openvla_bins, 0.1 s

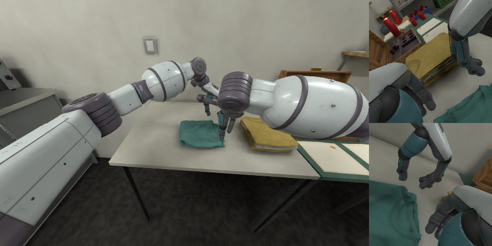R 177 39 547, 0 82 57, 53 -49 70, 36, tips 22 30 153, 30 86 155, 6 86 155. L 163 -54 677, 1 82 57, -99 -6 10, 36, tips 21 -30 153, 30 -86 154, 6 -86 154. Base. Head 3 35. Camera 443, 0 -82 -58

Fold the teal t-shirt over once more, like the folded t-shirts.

126 129 131 128 135 134 78 128 128 128 128 128 128 128 128 128 127 130 130 129 130 129 77 128 128 128 128 128 128 128 128 128 128 128 128 128 128
